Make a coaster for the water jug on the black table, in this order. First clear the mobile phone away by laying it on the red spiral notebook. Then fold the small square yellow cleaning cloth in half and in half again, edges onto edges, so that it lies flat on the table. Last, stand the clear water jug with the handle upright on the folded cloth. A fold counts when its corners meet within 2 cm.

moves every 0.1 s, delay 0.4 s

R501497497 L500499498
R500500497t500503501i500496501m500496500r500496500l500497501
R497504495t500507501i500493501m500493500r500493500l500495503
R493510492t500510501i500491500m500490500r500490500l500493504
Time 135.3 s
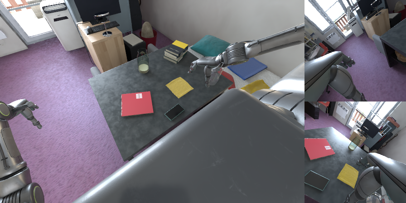C556 R571642385500600500442500582114t518487647i525624648m505625649r485625645l467623622e641532330 L350656329500600500558500418114t518513647i525376648m505376649r485375645l467377622e395639237

R489516489501499500500t500510500i500491500m500490500r500490500
R485521487t500504500i500498500m500499500r500494500l501495502 L500499499
R482525485500498500500t500509501i500496501m500497500r500495500l500495502
R479529485500498501500t500501500i500499500r500499500l500499501
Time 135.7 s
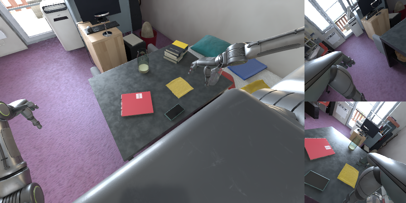C556 R571643385500600500442500582107t518493648i525618650m505619649r485619645l466619624e644535328 L350656329500600500558500418114t518513647i525376648m505376649r485375645l467377622e395639237

R476532483500498501500t500502500i500497500m500495500r500497500l499500500
R474536482501498501500t500500499i500498499m500496500r500498500l500501500
R472539481501498500500t500500499i500501500m500499500
R470541480501498500500t500513500i500495500m500496500
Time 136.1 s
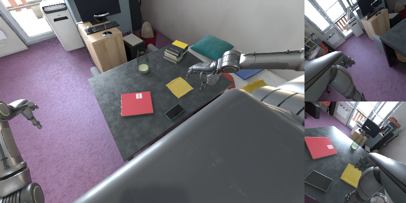C556 R566650382500600500442500581091t518503649i525611650m505613649r485610645l468609629e649561320 L350656329500600500558500418114t518513647i525376648m505376649r485375645l467377622e395639237

R469544479501498500500t500501500i500498500m500499500
R468545478500497500500t500498500
R470544479
R472540481500498500500i500501500
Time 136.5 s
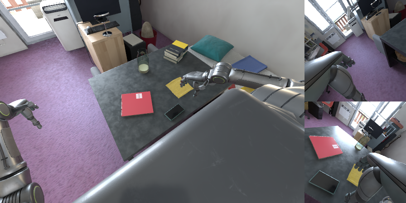C556 R558662376500600501440499580088t518504648i525610649m505609649r485608645l467609629e646592310 L350656329500600500558500418114t518513647i525376648m505376649r485375645l467377622e395639237

R477533484
R483524487501499501500
R490514492
hold
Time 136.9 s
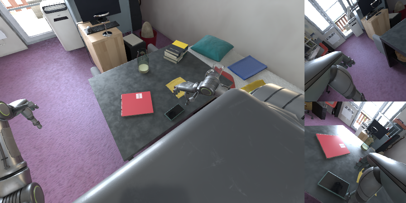C556 R548677370500600501438499578085t518505648i525607649m505607649r485608645l468609629e634620298 L350656329500600500558500418114t518513647i525376648m505376649r485375645l467377622e395639237

hold
hold
hold
hold
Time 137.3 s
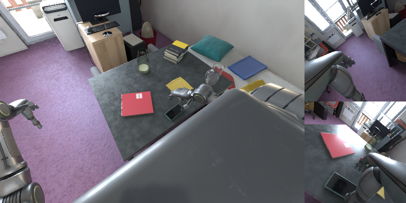C556 R543685367499600501437498577085t518504648i525607649m505607649r485608645l468609629e624633289 L350656329500600500558500418114t518513647i525376648m505376649r485375645l467377622e395639238

hold
R500498498
hold
R500498498
R500498498
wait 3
R500507499
R500517500
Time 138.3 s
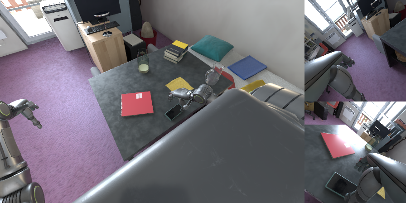C556 R543685366499600502437498577085t518504648i525607649m505607649r485608645l468609629e624633288 L350656329500600500558500418114t518513647i525376648m505376649r485375645l467377622e395639238

R500530501
R500539502
R501542501
R500540500
R500532499
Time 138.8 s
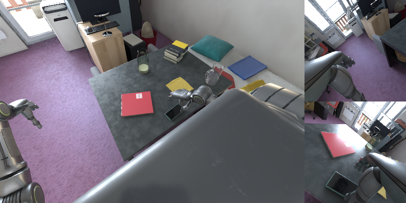C556 R543688367499600501437498577085t518504648i525607649m505607649r485608645l468609629e623634288 L350656329500600500558500418114t518513647i525376648m505376649r485375645l467377622e395639238

R500525499
R500519499
R500514499
R500509499
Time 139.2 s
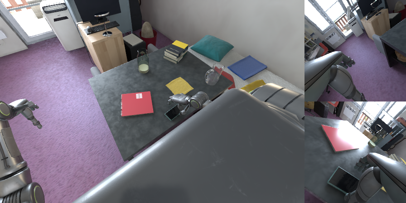C556 R543701367499600501437498577085t518504648i525607649m505607649r485608645l468609629e617640283 L350656329500600500558500418114t518513647i525376648m505376649r485375645l467377622e395639237

hold
hold
hold
R505501494
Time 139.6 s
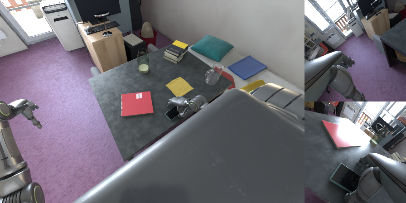C556 R543707368499600501437498577086t518504648i525607649m505607649r485608645l468609629e613642281 L350656329500600500558500418114t518513647i525376648m505376649r485375645l467377622e395639238

R509499489
R513498483
R516499480
R517499479
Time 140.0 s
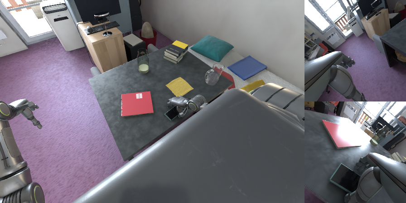C555 R543708368499600501437499577087t517503648i525607649m505607649r485608645l468609629e612643282 L350656329500600500558500418114t518513647i525376648m505376649r485375645l467377622e395639238

R516499480
R512502484503500502500t500499500
R508504489505500504500
R505504493505500504500
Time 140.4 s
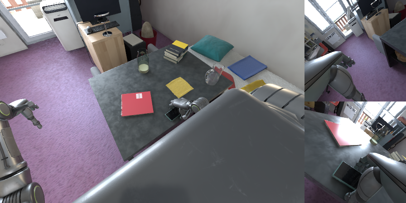C556 R547707363499600501437498577085t518505648i525608649m505608649r485608645l468609629e616641278 L350656329500600500558500418114t518513647i525376648m505376649r485375645l467377622e395639237

hold
R502501497
hold
hold
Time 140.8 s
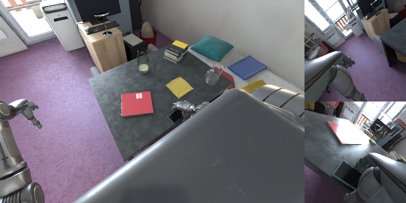C556 R550708359496600505437494577086t518504648i525608649m505608649r485608645l468609629e620638272 L350656329500600500558500418114t518513647i525376648m505376649r485375645l467377622e395639238

Ri500499500m500498500
Rt500502500i500501500r500498500l500498501
R500500499t500505500m500495500r500495500l500495501
Rr500495500
Rt500505500m500495500r500495500l500496500
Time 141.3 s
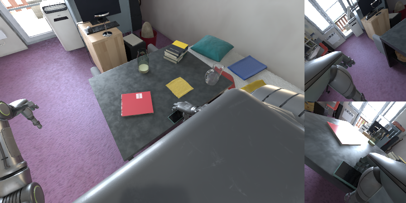C556 R551709358495600507437491577087t518504648i525608649m505609649r485608645l468608629e620638269 L350656329500600500558500418114t518513647i525376648m505376649r485375645l467377622e395639238

Rt500504500m500495500r500495500l500496500
Rt500504500m500495500r500501500l500496500
Rt500504500m500495500r500502500l500496500
Rt500504500m500495500l500496500
Rt500504500m500495500l500497500
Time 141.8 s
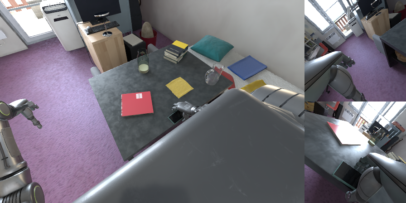C556 R551709358495600507437491577080t518509648i525609649m505606649r485603645l468602630e620638269 L350656329500600500558500418114t518513647i525376648m505376649r485375645l467377622e395639238

Rt500504500m500500501l500496500
Rt500503500
Rt500503500l500497500
Rt500503500l500496500
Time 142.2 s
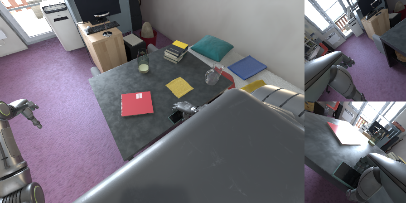C555 R551709358495600507437491577074t518514648i525609649m505603649r485604645l468596630e620638269 L350656329500600500558500418114t518513647i525376648m505376649r485375645l467377622e395639238

Rt500498500l499500500
Rt500505499i500497500m500498499r500499500l500512500
Rt500513498i500493500m500496499r500498500
R500500499t501518498i500491501m500494500r500497500
R500496499t501516498
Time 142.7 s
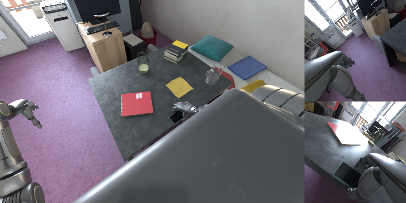C555 R551708358495600507437491577071t518517648i525609649m505604649r485604645l468591630e620638269 L350656329500600500558500418114t518513647i525376648m505376649r485375645l467377622e395639238

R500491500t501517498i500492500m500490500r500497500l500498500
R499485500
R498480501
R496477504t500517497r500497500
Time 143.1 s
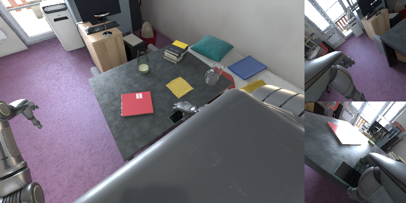C555 R551709358495600507437491577066t518520648i525605650m505604648r485602645l467603630e620638269 L350656329500600500558500418114t518513647i525376648m505376649r485375645l467377622e395639238

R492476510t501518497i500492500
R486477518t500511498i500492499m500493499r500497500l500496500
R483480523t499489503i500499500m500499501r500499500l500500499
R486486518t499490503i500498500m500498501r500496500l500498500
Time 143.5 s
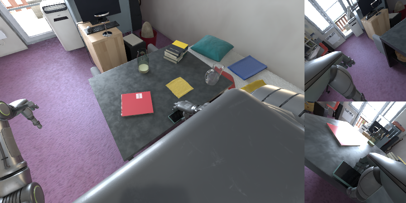C556 R551705358495600507437492577062t519522648i525603650m505601649r485600645l467601630e622636270 L350656329500600500558500418114t518513647i525376648m505376649r485375645l467377622e395639238

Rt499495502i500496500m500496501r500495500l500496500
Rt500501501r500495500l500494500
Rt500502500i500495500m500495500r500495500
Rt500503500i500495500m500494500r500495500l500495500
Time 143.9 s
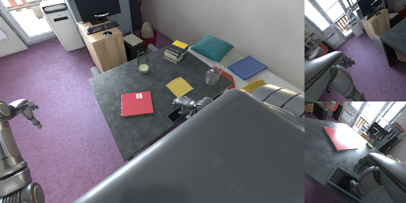C555 R547698363495600506437492577035t519539646i525592649m505591648r485597645l467599630e622636277 L350656329500600500558500418114t518513647i525376648m505376649r485375645l467377622e395639238

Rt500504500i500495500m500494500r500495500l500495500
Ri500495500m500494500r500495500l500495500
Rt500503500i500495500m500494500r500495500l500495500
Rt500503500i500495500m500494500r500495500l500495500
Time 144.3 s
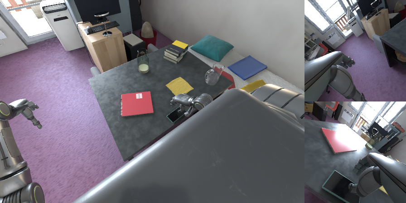C556 R545697366495600506437492577037t518532648i525588649m505587649r485591645l467594630e621637280 L350656329500600500558500418114t518513647i525376648m505376649r485375645l467377622e395639238

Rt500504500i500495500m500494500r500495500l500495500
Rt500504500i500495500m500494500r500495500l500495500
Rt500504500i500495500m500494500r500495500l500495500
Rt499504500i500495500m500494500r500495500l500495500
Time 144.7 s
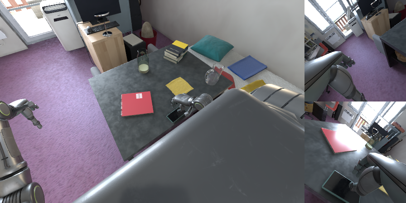C556 R545697366495600506437492577026t518536648i525581649m505579649r485584645l467587630e621637280 L350656329500600500558500418114t518513647i525376648m505376649r485375645l467377622e395639238

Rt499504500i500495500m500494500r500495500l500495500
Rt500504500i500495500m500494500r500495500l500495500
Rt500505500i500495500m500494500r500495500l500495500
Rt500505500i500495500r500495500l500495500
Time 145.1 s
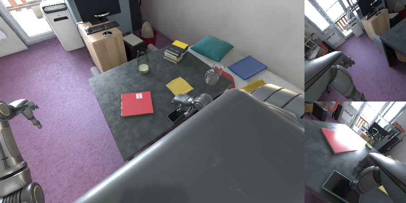C556 R545697366495600506437492577014t518541648i525575649m505571650r485578645l467581630e621637280 L350656329500600500558500418114t518513647i525376648m505376649r485375645l467377622e395639238

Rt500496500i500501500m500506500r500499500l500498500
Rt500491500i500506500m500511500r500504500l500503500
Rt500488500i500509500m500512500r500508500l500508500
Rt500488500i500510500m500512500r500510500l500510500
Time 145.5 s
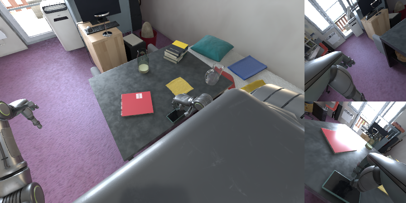C556 R545697366495600506437492577002t518546648i525569649m505563650r485571645l467574630e621637280 L350656329500600500558500418114t518513647i525376648m505376649r485375645l467377622e395639238

Rt500489500i500511500m500511500r500510500l500510500
Rt500489500i500511500m500511500r500510500l500510500
Rt500489500i500511500m500511500r500510500l500511500
Rt500489500i500510500m500511500r500511500l501510500
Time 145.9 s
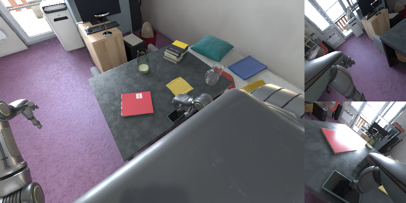C556 R545697366495600506437492577015t518540648i525573649m505572650r485574645l467576630e621637280 L350656329500600500558500418114t518513647i525376648m505376649r485375645l467377622e395639238

Rt500489500i500510500m500511500r500511500l501511500
Rt500489500i500510500m500510500r500511500l500509500
Rt500489500i500511500m500510500r500510500l500510500
Rt500489500i500511500m500510500r500510500
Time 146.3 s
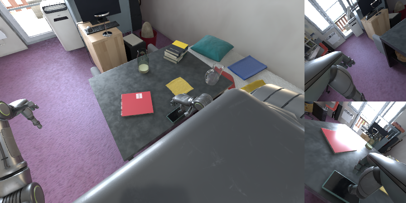C556 R545697366495600506437492577043t518526648i525587649m505587650r485587645l467590630e621637280 L350656329500600500558500418114t518513647i525376648m505376649r485375645l467377622e395639238

hold
Rl500504499
hold
hold
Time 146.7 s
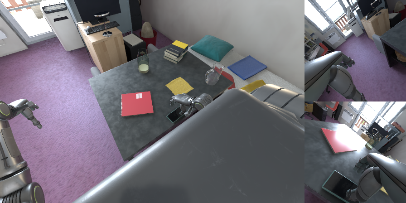C556 R545697366495600506437492577071t518512648i525600649m505600650r485601645l467604630e621637280 L350656329500600500558500418114t518513647i525376648m505376649r485375645l467377622e395639238

R500501497499500499500
R501505494498500498500
R502511492496501497500
R502518491496501497500
R502521492497501497500
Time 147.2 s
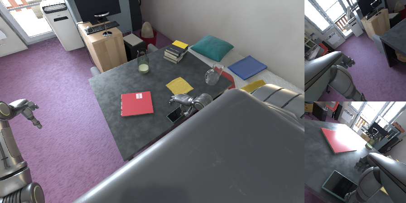C556 R545697366495600506437492577085t518504648i525607649m505607650r485608645l467609629e621637280 L350656329500600500558500418114t518513647i525376648m505376649r485375645l467377622e395639238

R501520495
R501517497499500499500
R500514498
R500511499
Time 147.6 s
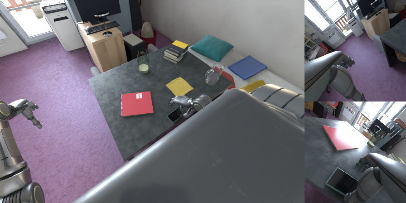C556 R546701364498600503437496578085t518504648i525607649m505607650r485608645l467609629e620638279 L350656329500600500558500418114t518513647i525376648m505376649r485375645l467377622e395639238

R500506499
hold
Rm500501500
hold
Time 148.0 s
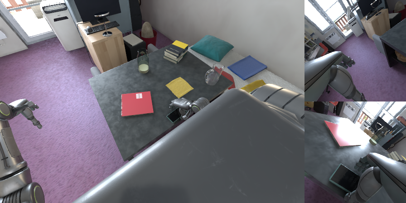C556 R546707363499600501437498578085t518504648i525607649m505607650r485608645l467609629e616641277 L350656329500600500558500418114t518513647i525376648m505376649r485375645l467377622e395639238

hold
R504499494m500501500
R507498490
R511498485t501499500
R512499484t501501500i500499500m500499500
R510502487503500502500t500506500i500497500m500498500
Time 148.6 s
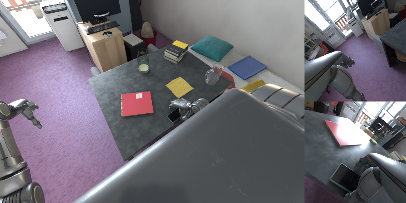C555 R546708363499600502437498578085t518504648i525607649m505607649r485608645l467609629e616641277 L350656329500600500558500418114t518513647i525376648m505376649r485375645l467377622e395639238

R507504490505500504500t500507500i500496500
R504504494505500504500t500498500i500501500m500501500
R502503496m500501500
Ri500503500
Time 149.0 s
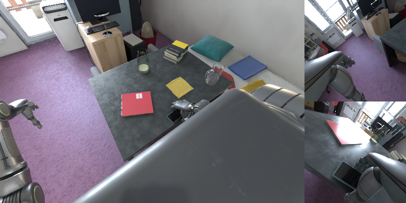C556 R549707359499600501437498578086t518504648i525608649m505608649r485608645l467609629e618639273 L350656329500600500558500418114t518513647i525376648m505376649r485375645l467377622e395639238

Ri500501500
hold
Rm500499500
Ri500499500m500498500r500499500l500498501
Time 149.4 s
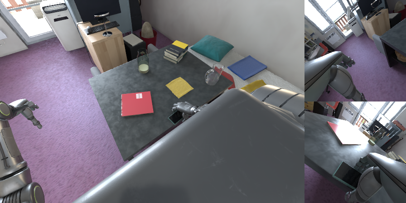C555 R550708358495600506438492578084t518506648i525607649m505609649r485608645l467609629e620638269 L350656329500600500558500418114t518513647i525376648m505376649r485375645l467377622e395639238

Rt500503500i500496500m500495500r500496500l500495501
Ri500496500
Ri500496500r500495500l500495500
Rt500503500i500496500m500495501r500495500l500495500
Ri500496500r500495500l500495500
Rt500503500i500495500m500495500r500495500l500495500
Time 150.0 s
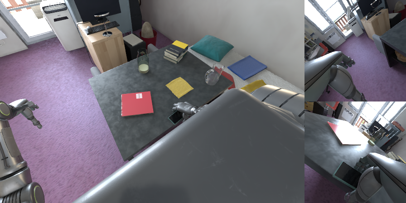C555 R550709358495600507438491578083t518506648i525606649m504607649r485605645l467605630e620638268 L350656329500600500558500418114t518513647i525376648m505376649r485375645l467377622e395639238

Rt500503500i500495500r500495500l500495500
Rt500503500i500495500m500495500r500495500l500496500
Rt500503500i500495500m500495500r500500499l500495500
Rt500504500i500495500m500495500r500501500l500495500
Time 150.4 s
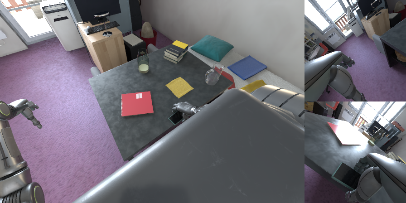C555 R550708358495600507438491578077t518509648i525601649m504606649r485600645l467598630e620638268 L350656329500600500558500418114t518513647i525376648m505376649r485375645l467377622e395639238

Rt500499500i500495500m500495500l500495500
Ri501500500m500495500r500501500l500495500
Rm500495500l500495500
Rm500495500l500495500
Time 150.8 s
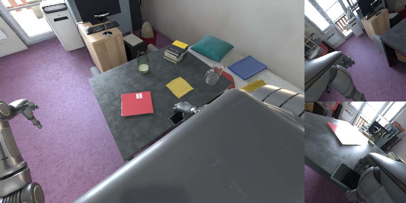C555 R550708358495600507438491578070t518511648i525598649m504601649r485597644l467592630e620638268 L350656329500600500558500418114t518513647i525376648m505376649r485375645l467377622e395639238

Rl500495500
Ri499500500m500495500l500495500
Rm501500500l500499500
Rt500507500i499496500m501498500r500499500l500514500
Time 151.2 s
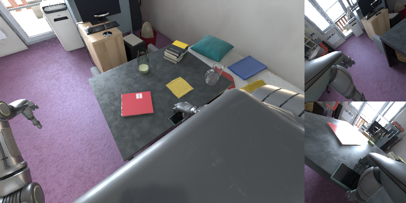C555 R550708358495600507438491578070t518510648i526598649m504598649r485598645l467585630e620638268 L350656329500600500558500418114t518513647i525376648m505376649r485375645l467377622e395639238

Rt500515499i500492500m500496500r500498500
Rt501519498i500489499m500494499
Rr500498500
Rt501519498i500486499m500490499r500497500l500497500
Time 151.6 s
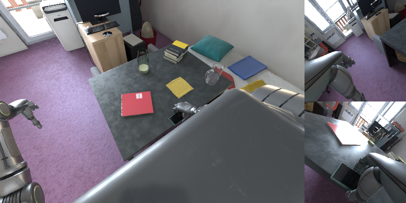C555 R550708358495600507438491578070t518510648i525598649m505598649r485598645l467582630e620638268 L350656329500600500558500418114t518513647i525376648m505376649r485375645l467377622e395639238

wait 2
R501497498
R501494498
R501490499
R499485500
R499481500
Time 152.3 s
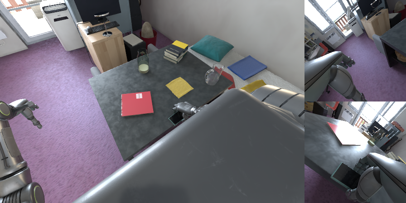C555 R550708358494600507438491578065t519514648i525597649m504597649r485596645l467592630e620638268 L350656329500600500558500418114t518513647i525376648m505376649r485375645l467377622e395639238

R498479501
R497479503
R496483504
R497488503
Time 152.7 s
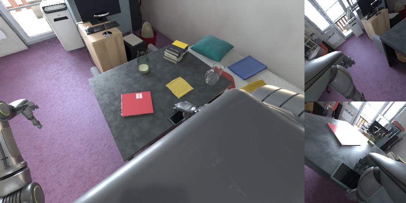C556 R550706357495600507438492578065t519513648i525596650m504596649r485595645l467592630e621637269 L350656329500600500558500418114t518513647i525376648m505376649r485375645l467377622e395639238

hold
R499496500
hold
hold
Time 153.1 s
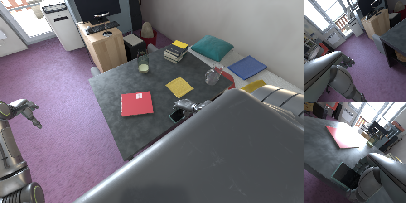C556 R550700358495600506438492578065t519513648i525596650m504596649r485595645l467592630e624635271 L350656329500600500558500418114t518513647i525376648m505376649r485375645l467377622e395639238

hold
hold
R492498502
R483497505
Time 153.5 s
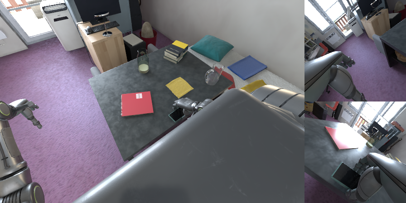C556 R549699359495600506438492578065t519513648i525596650m504596649r485595645l467592630e624635272 L350656329500600500558500418114t518513647i525376648m505376649r485375645l467377622e395639238

R469496510499500500500t499520497i500488498m501492498r500498500
R457495514
R446494518499500499500
R440493520
R437492522499500499500
R435492522499500499500t501521498i499490499m500493499
